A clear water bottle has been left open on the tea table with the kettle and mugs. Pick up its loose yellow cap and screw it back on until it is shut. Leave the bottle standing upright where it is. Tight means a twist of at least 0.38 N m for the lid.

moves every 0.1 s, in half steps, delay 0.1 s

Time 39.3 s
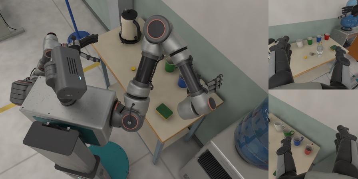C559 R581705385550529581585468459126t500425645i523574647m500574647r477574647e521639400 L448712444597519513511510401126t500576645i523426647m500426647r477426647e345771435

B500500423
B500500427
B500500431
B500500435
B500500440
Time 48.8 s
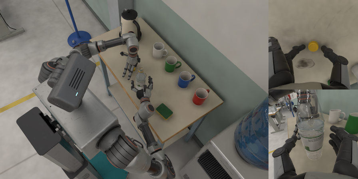C559 R507781437488514598599500512095t500443645i523555647m500556647r477556647e533786299 L494798478500600500550500586045t500532645i523401632m500470646r477398629e412754477

Rt500510500i500492500m500492500r500492500 Lt500495500m500504500
Rt500512500i500489500m500489500r500489500
Ri500489500m500489500r500489500 L498504500t500495500m500504500
Rt500506500i500488500m500489500r500489500 Lt500495500i500496496m500504500
Rt500504500i500488500m500488500r500488500 Lt500495500m500504500
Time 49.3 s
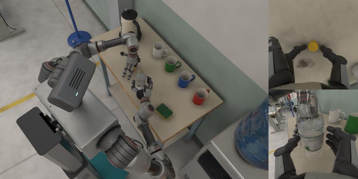C559 R507781437488514598599500512074t500453645i523544647m500545647r477545647e533786299 L494798478500600500550500586038t500529645i523402633m500473646r477398629e412754478

Rt500505500i500488500m500488500r500488500 Lm500504500
Rt500507500i500495500m500494500r500494500 Lt500488496i500497497m500516495r500502502
Rt500509500i500499500m500500499r500495500 Lt500476491i500500499m500532486r500506505
Rt500505499i500497499m500497499r500497499 Lt500474489i500504503m500534483
Rt500517497i500489498m500489498r500490498 Lt500482494i500507505m500523491r500506505
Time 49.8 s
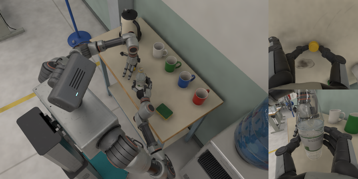C559 R507781437488514598599500512061t500458645i523535647m500536647r477535647e533786299 L494799478500600500550500586025t500524644i523404635m500481645r477401632e412754478

Rt500529493i500482496m500482497r500483496 Lt500487496i500505504m500517494r500506505
Rt500532492i500481496m500481497r500482496 Lt500489497m500515495r500507505
Rt500533491i500480496m500480496r500480496 L500494500t500490497m500514495r500507505
Rr500481496 L500484500i500499499r500505504
L500466500500498500500t500492498m500510497r500506503e503478512
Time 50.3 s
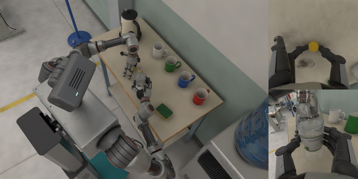C559 R507781437488514598599500512057t500459645i523533647m500534646r477533646e533786299 L494797478500600500550500586026t500524644i523412641m500480645r477410639e412753478

L500450500t500496499m500505499r500503502e504460522
L500432500500494500500t500497499i500496497m500503499r500498499e504440530
L500416500500490500500t500497500i500494496r500493495e507424534
L500402498498486500500t500496499m500506498e507412534
L500392496498484500500t500494499m500509497r500497498e507402532
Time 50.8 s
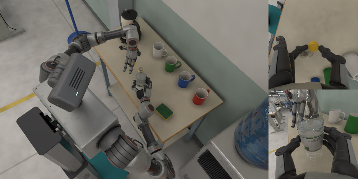C559 R507781437488514598599500512057t500459645i523533647m500534646r477533646e533786299 L494780478500600501545499589028t500524644i523414642m500479646r477411640e413741484

L502390494500482500500t500493498i500497498m500511497r500504502e510400525
L503390492498478502500t500492498m500512496e513402517
L507390483498474502500t500491498i500499499m500513496e515400511
L510396471500468500500m500514496r500505503e518398505
Re498500498 L516410451500462500500m500513496r500505503e524404496
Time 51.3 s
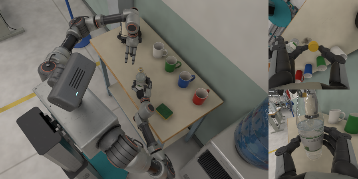C559 R507781437488514598599500512057t500459645i523533647m500534646r477533646e533786299 L495750474500600501525499597026t500523645i523413642m500479645r477415642e416714490

L522426430498458500500t500492498m500511497e535410487
L527454412498454500500t500494498m500508498r500502501e547444482
L532482401498454500500t500495499i500495497m500506499e555474479
L532504405498458500500t500497499i500494496m500505499r500498499e560492477
L527516414498460500500t500498499i500492495m500503499r500496498
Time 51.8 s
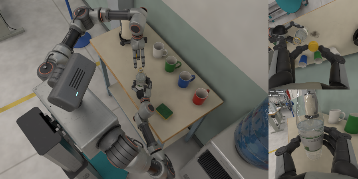C559 R507781437488514598599500512057t500459645i523533647m500534646r477533646e533786299 L502736452500600501483499599027t500524645i523414642m500479646r477419644e426695486

L521524432498464500500i500492495m500503499r500493496
L514526453500468500500t500499499i500492494m500502499r500492495
L506522475500478498500t500498500i500494495m500504499r500492495
L501514492498486498500t500495499i500498498m500508498r500497498
L500506500t500494499i500504503m500510497r500502501
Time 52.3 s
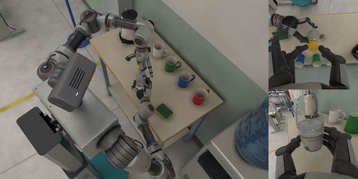C559 R507781437488514598599500512057t500459645i523533647m500534646r477533646e533786299 L506742438500600501456499590028t500524645i523405636m500478646r477410639e437696482

Lt500496499i500507504m500506498
L500500500t500497499i500506504m500503499r500502501
Li500502501
Lr500498499
L500500500m500505499
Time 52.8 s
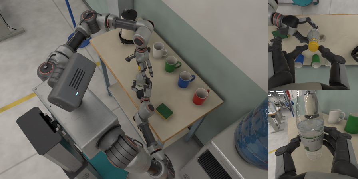C559 R507781437488514598599500512057t500459645i523533647m500534646r477533646e533786299 L506743438500600500455500589028t500524645i523411639m500478646r477412640e437697482

hold
L502504502
L502508502
L502512502
L502516502t500498500i500499499r500499499
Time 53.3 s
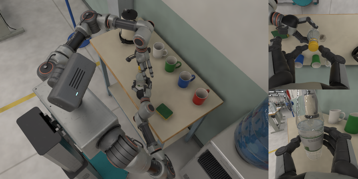C559 R507781437488514598599500512057t500459645i523533647m500534646r477533646e533786299 L507744439500600500455500589028t500524645i523411639m500478646r477410639e437698482

L502516500
L500512500
L498510500
L500508500
L500504500i500499500m500503499
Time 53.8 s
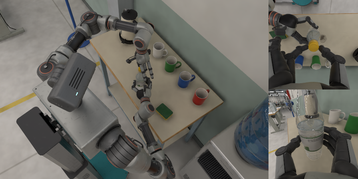C559 R507781437488514598599500512057t500459645i523533647m500534646r477533646e533786299 L507747439500600500455500589028t500524645i523410638m500479646r477409638e437699482

Li500498499m500502499r500498499
Lt500498500i500497498m500501500r500497498
Li500496498r500496497
L500502500500504500500t500495498m500507498
L500502500500524500500t500486495i500500499m500521492r500500499
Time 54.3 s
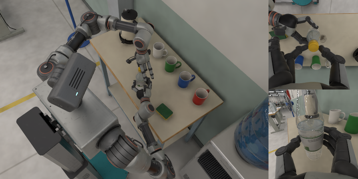C559 R507781437488514598599500512057t500459645i523533647m500534646r477533646e533786299 L507747439500600500455500589028t500524645i523405636m500478646r477406636e437700482

L500502500500548500500t500477490i500502502m500533483r500505503
L500500500500576500500t500480492i500506504m500529486r500507504
L500500498500596500500t500480492i500507504m500530486
L500500498502602500500t500477490i500504503m500534483r500506503
L500500500502602500500t500474488i500499499m500537479r500505503
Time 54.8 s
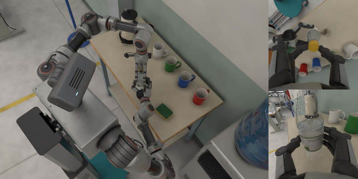C559 R507781437488514598599500512057t500459645i523533647m500534646r477533646e533786299 L507748439500600500528500596024t500522644i523414642m500481645r477413639e437701482

L500500500500604500500t500472487m500541476
L500500500500604500500i500498499r500503502
L500500500500604500500i500503501r500504502
L500500500500604500500i500504502r500504502
L500500500502604500500
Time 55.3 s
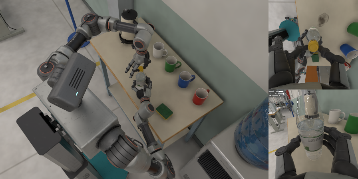C559 R507781437488514598599500512057t500459645i523533647m500534646r477533646e533786299 L507748438500600500592501538023t500521644i523413641m500481645r477418642e437702482

L500500500502604498500i500505503r500503502
L500500500500604498500
L500500500500604500500
L500500500500604500500
L502500500500604500500
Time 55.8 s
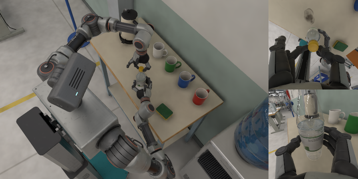C559 R508781437488514598599501512057t500459645i523533647m500534647r477533646e533786299 L506748438500600500576500435023t500521644i523419644m500481645r477421645e437703482

L500500500500604500500
L500500502500604498500
L502500502498604498500
L502500500498604500500
L500502500500604500500
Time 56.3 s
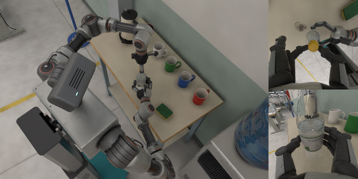C559 R508781437488514598599501512057t500459645i523534647m500534647r477533646e533786299 L506748439500600500496500400023t500521644i523419644m500481645r477421645e437703482

L500502500500602500500
L502500500500592500500
L502500500500578500500
L502500500498566500500
L502500500498556500500
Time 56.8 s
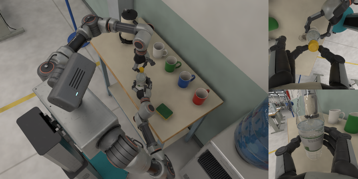C559 R508781437488514598599501512057t500459645i523533647m500534647r477533646e532786299 L506748439500600500422500437023t500521644i523419644m500481645r477421645e437704482

L500500500500546500500
L500502500500540500500
L502502498500532500500
L502500498500524500500t500473487m500537478r500501501
L500500500500518500500
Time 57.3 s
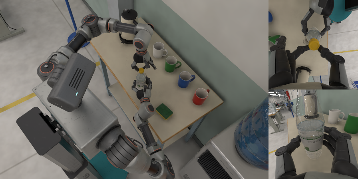C559 R507781436488514598599501512057t500459645i523533647m500534646r477533646e532786298 L507748439500600501404500473018t500520644i523419644m500485644r477421645e437704482

L500502500498514500500t500471486m500537477
L500500500498508500500t500478490m500522487r500501500
hold
Lt500504504i500478485m500490508r500475484
Lt500503504m500492508
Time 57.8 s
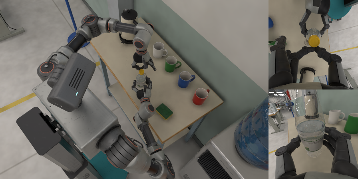C559 R507781437488514598599500512057t500459645i523533647m500534647r477533646e532786298 L506748439500600500402500480000t500510642i523419644m500498639r477422645e437704482

L502502500t500501502
Lt500498501m500498503
Lt500496501m500503501
Lm500504500
Lt500503500m500495500
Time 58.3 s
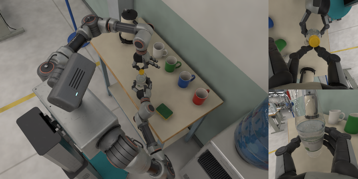C559 R507781437488514598599500512057t500459645i523533647m500534647r477533646e532786298 L506748439500600500402500480001t500511645i523398629m500492647r477398630e437704482

Lt500510499m500488499
Lt500518499m500480499
Lt500524498m500479499
Lt500526498m500484500
Lt500513499m500492500
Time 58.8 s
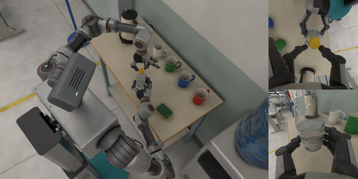C559 R507781437488514598599500512057t500459645i523533647m500534647r477533646e532786299 L507749439500600500402500479037t500528644i523398629m500473646r477398630e437704482

Lt500503501
Lt500496501
L500500500
hold
hold
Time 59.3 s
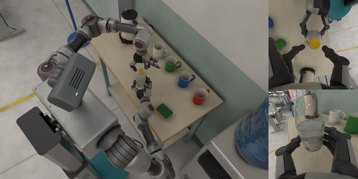C559 R507781437488514598599500512057t500459645i523533647m500534647r477533646e533786299 L507749439500600500402500479048t500534645i523398629m500469646r477398630e437704482

hold
R500502500
R500500500 L500500500500494500500
R500498498498500500500 L500500500500488500500
R500498500496500498500 L500500500500476500500
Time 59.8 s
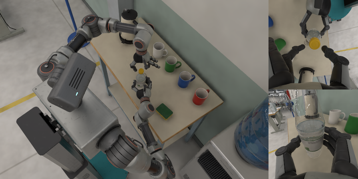C559 R507781437488514598599500512057t500459645i523532647m500534647r477533646e533786299 L507749439500600500403500476048t500534645i523398629m500468646r477398630e437704482

R500498500494500498500 L500500500500462500500
R500498500490500499500e512494503 L500500500500442500500e498492500
R500498500490500499500e537476515 L500500498500424500500
R498498500490500499500 L500500498500412500500
R502500500490500499500 L500500500500404500500
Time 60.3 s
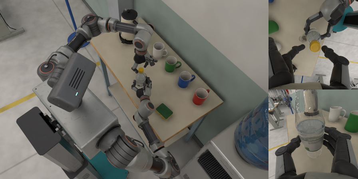C559 R507781437489523597599500512057t500459645i523532647m500534647r477533646e541781302 L507749439500600500435500424048t500534645i523398629m500468646r477398630e437703482

R500500500492500499500 L500500500500402500500
L498500498500404500500
L498500498500414500500
L500500498500428500500
L500500500500448500500
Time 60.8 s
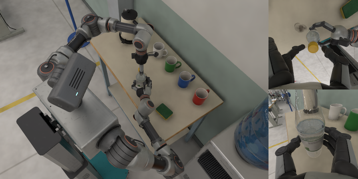C559 R507781437489527596599500512057t500459645i523532647m500534647r477533646e543779304 L506749439500600500508500400048t500534645i523398629m500468646r477398630e437703483

L500500500500468500500
L500498500500484500500
hold
hold
hold
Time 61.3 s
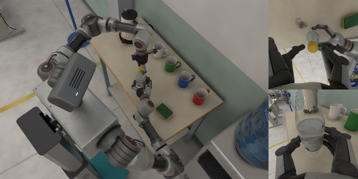C559 R507781437489526596599500512057t500459645i523532647m500534647r477533646e543779304 L507748439500600500530499404048t500534645i523398629m500468646r477398630e437703483

L498500500t500496500m500504500
L496500500t500493499i500502501m500511498r500501500
Lt500499500i500500499m500501500r500500499
Lt500496499i500500499m500505499r500500499
Lt500486497i500502502m500519495r500503503
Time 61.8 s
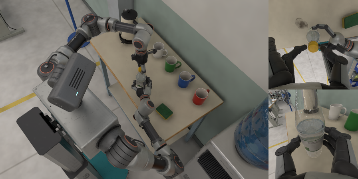C559 R507781437489526596599500512057t500459645i523532647m500534647r477533646e543779304 L506748439500600500529499404038t500530644i523399630m500474645r477399630e437703483

Lt500498500i500499500m500503500r500499500
Lt500501501m500496502r500499499
R498500500498500500500i500481494 Lt500497500m500505499r500499499
Lt500484495i500504503m500524491r500503502
Lt500473489i500506505m500540479r500504503
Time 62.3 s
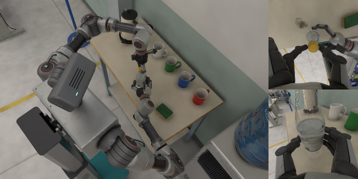C559 R507781437489527596599500512057t500459645i523532646m500534647r477533646e543779304 L506748439500600500529500404029t500525644i523398629m500479645r477400632e437703483

R500500500 Lt500472487i500506505m500540477r500505504
Lt500471487i500506505m500540477r500505503
Li500506505r500503502
Li500507505r500502501
Li500506504
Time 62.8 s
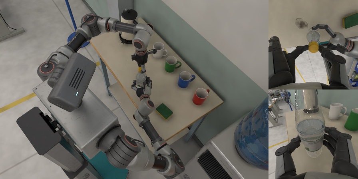C559 R507781437489527596599500512057t500459645i523532646m500534647r477533646e543779304 L506748439500600500529500404024t500523644i523406637m500481645r477412641e437703483

hold
Li500504502r500497498
Li500504502
Li500504502
Li500505503
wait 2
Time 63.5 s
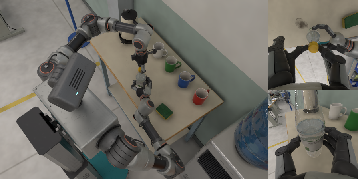C559 R507781437489527596599500512057t500459645i523532646m500534647r477533646e543779304 L506748439500600500529500404024t500523644i523417643m500481645r477415642e437703483

L500498500500516500500
L500498500500532500500
L500498498500532500500
L500498498500528500500
L500498500500524500500
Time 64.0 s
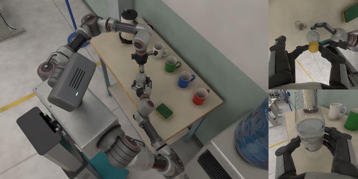C559 R507781437489527596599500511057t500459645i523532646m500534646r477533646e543779304 L506748439500600500510500400024t500522643i523419644m500481645r477415642e437703483

L500498500500520500500
L500498500498516500500
L500498500498512500500
L500498500500508500500
hold
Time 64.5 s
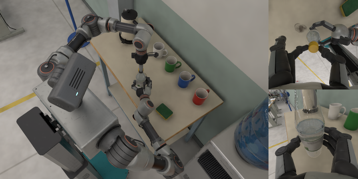C559 R507781437490527596599500510057t500459645i523532646m500533646r477533646e543779304 L506748439500600500497500400024t500522643i523419644m500481645r477414642e437703483

hold
hold
hold
hold
hold
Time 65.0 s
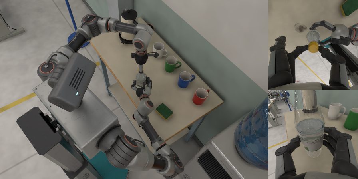C559 R507781437490527596599500510057t500459645i523532646m500533646r477533646e543779304 L506748439500600500496500400024t500522643i523419644m500481645r477414642e437703482

R498500500
hold
Rt500533491i500482496
hold
hold
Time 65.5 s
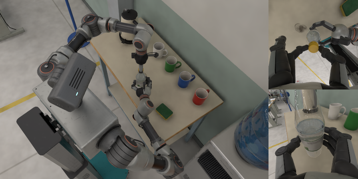C559 R507781437490527596599500510057t500459645i523532646m500533646r477533646e543779304 L506748439500600500496500400024t500522643i523419644m500481645r477414642e437703482

Rt500517498i500491499m500490499r500491499 L500498498500488500500t500485495m500523491r500498499
Rt500499500i500499500m500499500r500499500 L500496498500476500500t500499500m500501500r500499500
Ri500501500m500501500r500501500 L500496500500484500500t500501500m500499500
Rt500499500i500501500m500501500r500502500 L500496500t500502500
R499498492t500499500i500502500m500502500r500502500 L500490500498500498500m500500499
